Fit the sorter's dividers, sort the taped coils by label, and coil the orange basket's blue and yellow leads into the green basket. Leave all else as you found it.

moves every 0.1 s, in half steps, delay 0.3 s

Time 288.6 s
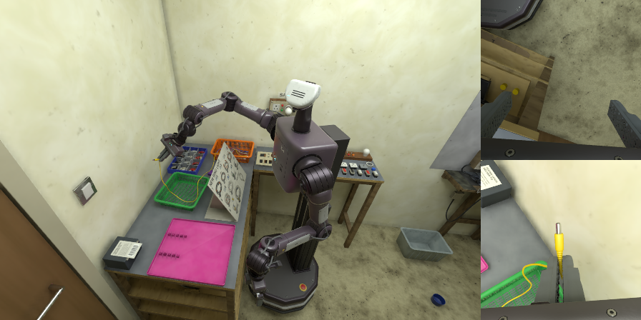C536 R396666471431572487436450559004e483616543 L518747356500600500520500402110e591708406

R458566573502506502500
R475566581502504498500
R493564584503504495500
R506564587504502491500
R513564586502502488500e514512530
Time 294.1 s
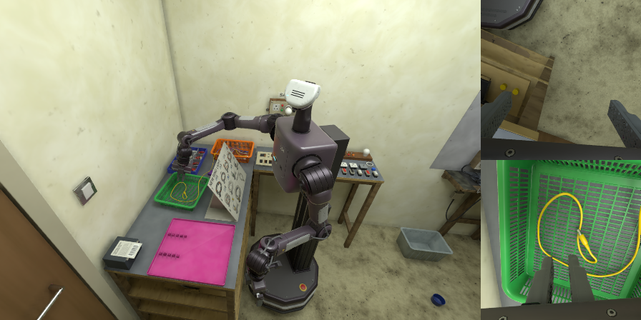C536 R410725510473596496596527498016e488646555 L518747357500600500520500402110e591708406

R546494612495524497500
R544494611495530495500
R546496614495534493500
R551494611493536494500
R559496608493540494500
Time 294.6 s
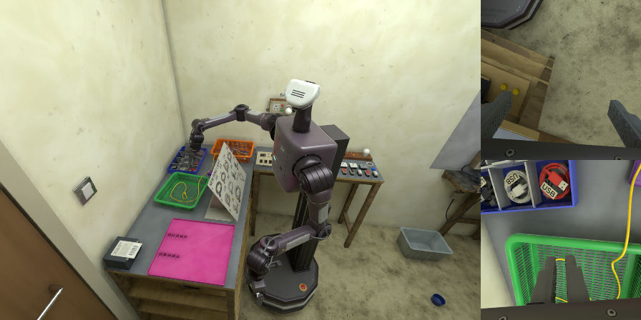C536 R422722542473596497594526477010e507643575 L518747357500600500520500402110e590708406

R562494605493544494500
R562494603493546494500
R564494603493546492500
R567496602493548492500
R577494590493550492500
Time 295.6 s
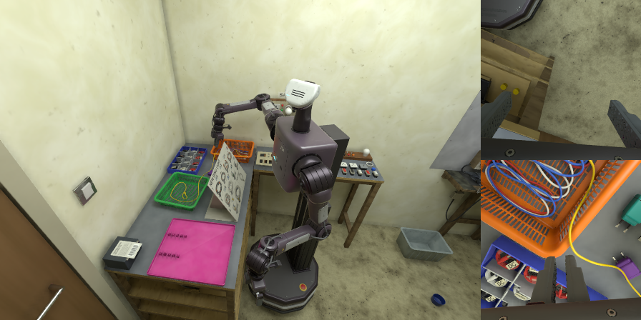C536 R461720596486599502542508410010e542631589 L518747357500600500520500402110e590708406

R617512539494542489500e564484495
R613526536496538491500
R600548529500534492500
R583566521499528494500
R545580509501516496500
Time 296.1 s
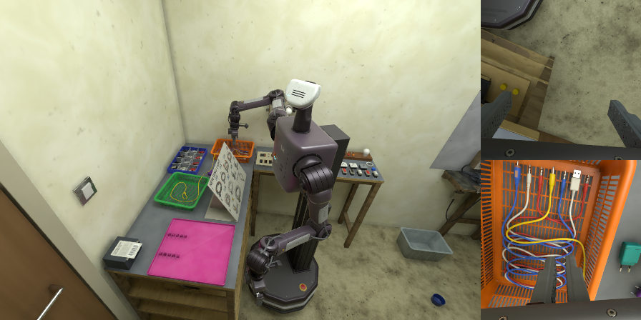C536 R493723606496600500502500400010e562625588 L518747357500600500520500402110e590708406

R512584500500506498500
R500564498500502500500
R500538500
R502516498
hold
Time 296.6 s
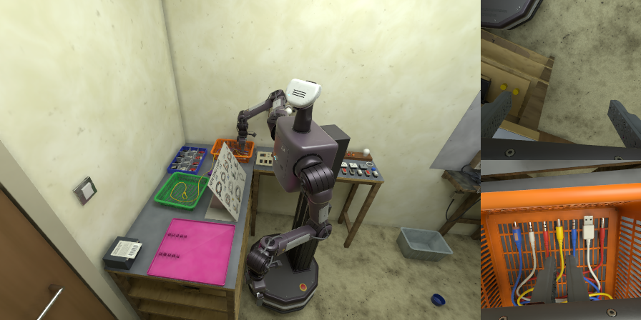C536 R504743609500600500487500401010e559627589 L518747357500600500520500402110e590708406

hold
hold
hold
hold
R501498496
hold
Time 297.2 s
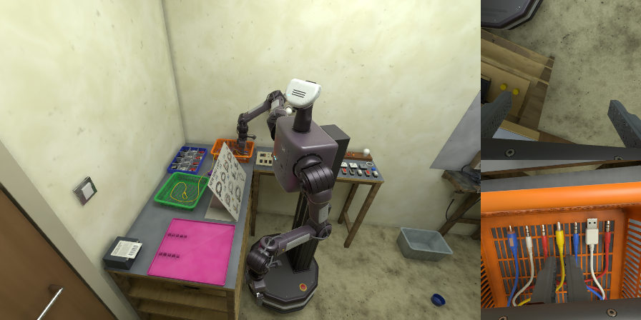C536 R505746609500600500487500401010e558628589 L518747357500600500520500402110e590708406

R500498498
hold
hold
hold
R504508499
R504520499
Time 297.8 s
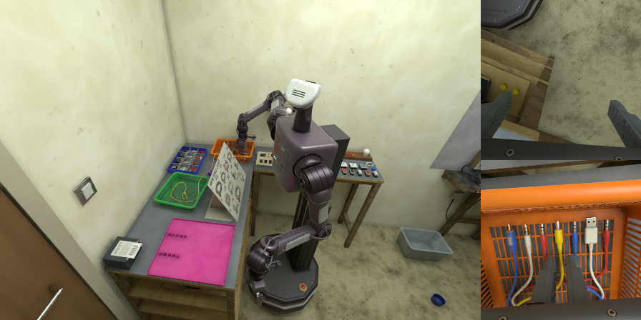C536 R504746609500600500487500401010e558628589 L518747357500600500520500402110e590708406

R504524499
R504522499
R502518498
R502512498e494510501
R504506499
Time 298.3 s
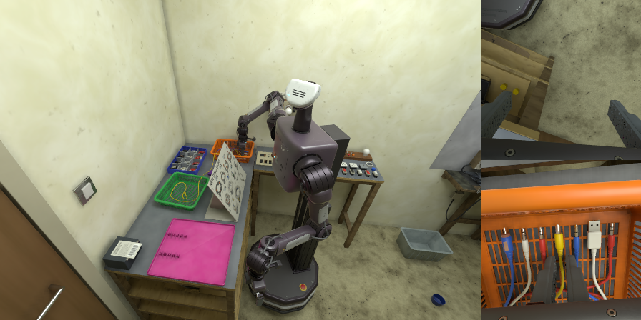C536 R505751609500600500487500401010e555629590 L518747357500600500520500402110e590708406

hold
hold
R500498498500500500490
hold
hold
hold
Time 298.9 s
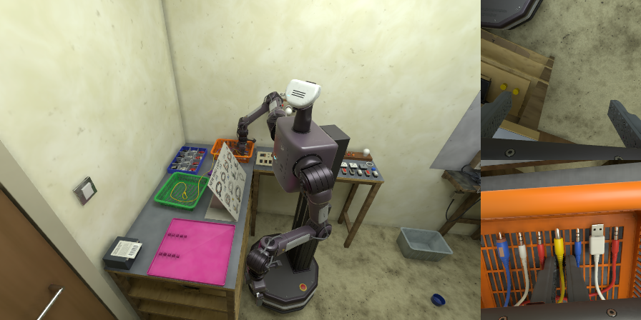C536 R505753609500600500487500401010e554630590 L518747357500600500520500402110e590708405

hold
hold
R502484498502502502500
R502466498505504505500
R504450499507506508500
R502438498508508510500
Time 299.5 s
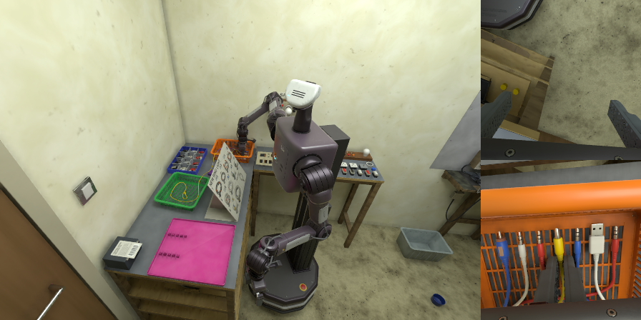C536 R504753608500600500487500401006e555630590 L518747357500600500520500402110e590708405

R502426498510510510500
R500416498514512513500e567480481
R489404506523510517500e568482477
R472396515530510521500e558482477
R454392523537512526500e543488480
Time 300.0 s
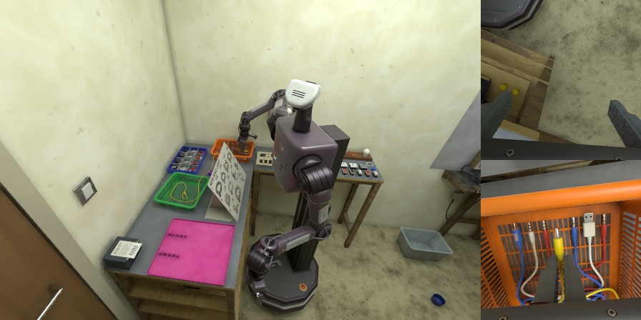C536 R505736608492599509479507402006e572624586 L518747357500600500520500402110e590708406

R437390530542512533500e532494484
R429392528541514539500e525502489
R424396523538514545500e515510495
R425398515533516548500
R427396507526516552500
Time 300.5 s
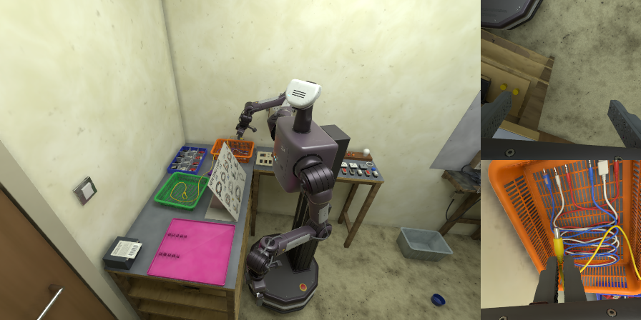C536 R492707614471586542464531412006e583621581 L518747357500600500520500402110e590708405

R429396499519514555500
R430394494514514558500
R431392488510512559500
R433390480504510558500
R439388471498508557500e477530514
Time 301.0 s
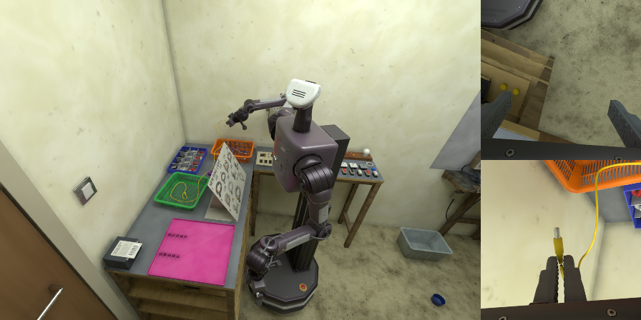C536 R471678617446551567436527428006e584625581 L518747357500600500520500402110e590708406

R444388464493504554500
R447388458490500549500
R451388453489498545500
R451390449486494540500
R452394445482490535500
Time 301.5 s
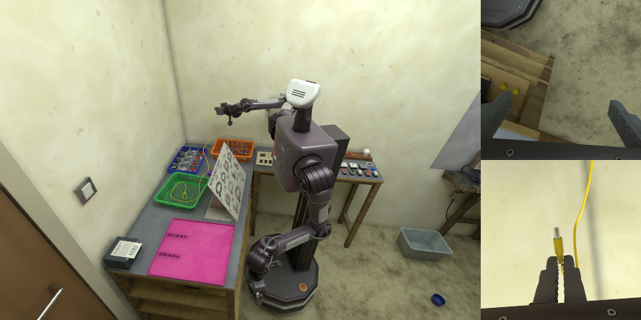C536 R453648611433518572426487434006e577633585 L518747357500600500520500402110e590708406

R455394442481486531500
R456396438480482527500
R457398434479478520500
R458400428481474514500
R461404422480470510500
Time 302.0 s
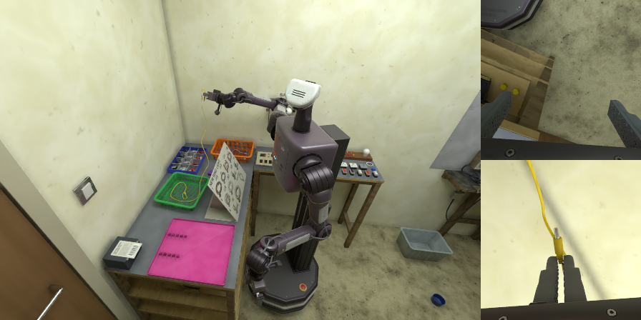C536 R439618596423504564442453433006e557639589 L518747357500600500520500402110e590708406

R462406419480466508500
R463410415483464505500
R466412409483464503500
R467416403485462503500
R470420400487462503500
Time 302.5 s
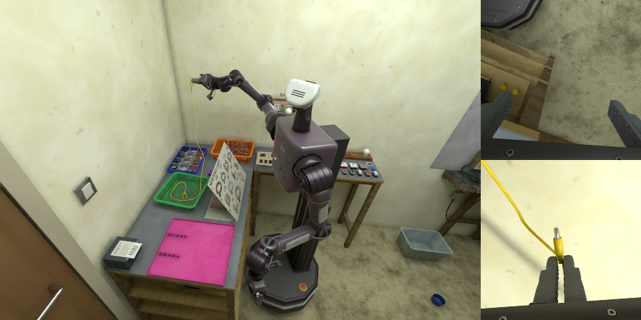C536 R426592576408505539468434432006e534632588 L518747357500600500520500402110e590707406

R473424396487464501500e443456470
R475428393488464500500e448452467
R479430387492466500500
R479438385494470501500
R481442386494474499500
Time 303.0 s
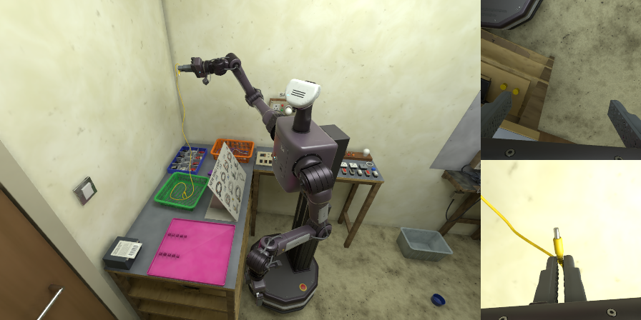C536 R417570548400508503492424435006e517619580 L518747357500600500520500402110e590708406

R485442387496474497500
R491440386498474498500e460444437
R497436387500476498500e469440432
R507432389502478498500e474440427
R514430393502478500500e481440426
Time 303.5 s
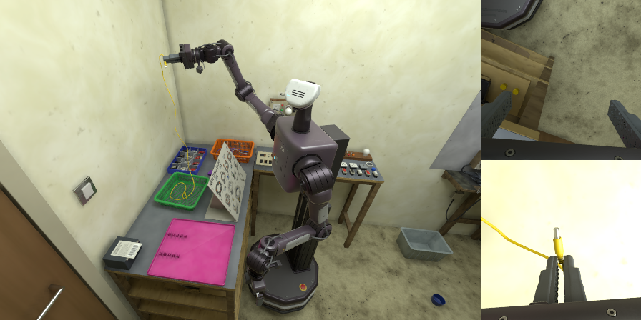C536 R410553517404509475508421440006e503605565 L518747357500600500520500402110e590708406

R519424398501478504500e492444429
R526420405501480506500
R530422416500484510500
R529426428500486510500
R524446452498490508500
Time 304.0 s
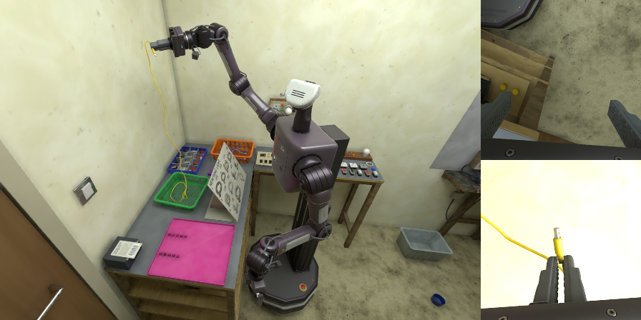C536 R412534487411510455521422442006e500588544 L518747357500600500520500402110e591708406

R518466473499496506500
R510484492
hold
hold
hold
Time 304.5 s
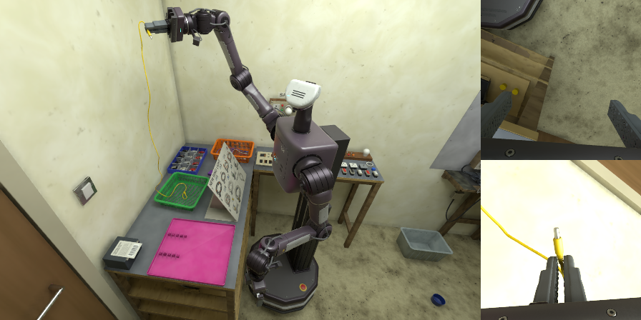C536 R418519472415504447532423444006e502581534 L518747356500600500520500402110e591708406

R504498501
hold
hold
hold
hold
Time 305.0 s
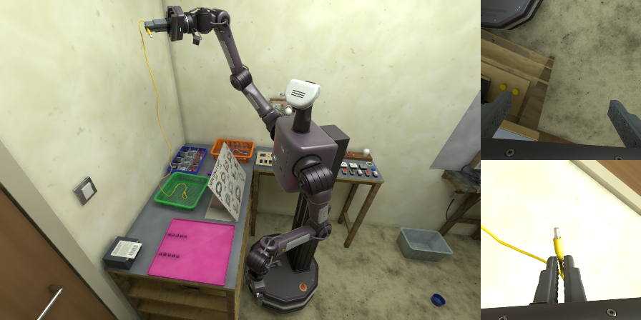C536 R417519472415504447532423444006e502581534 L518747357500600500520500402110e591708406

hold
hold
hold
hold
hold
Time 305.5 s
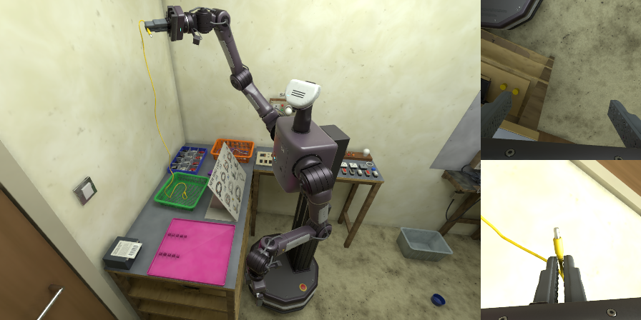C536 R417519472415504447532423444006e502581534 L518747357500600500520500402110e591708406

hold
hold
hold
hold
hold
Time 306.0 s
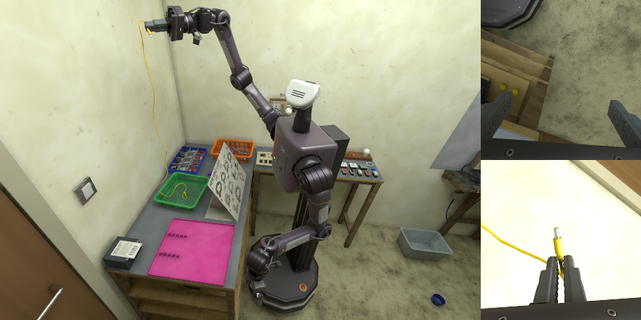C536 R417519472415504447532423444006e502581534 L518747357500600500520500402110e591708406

hold
hold
hold
hold
hold
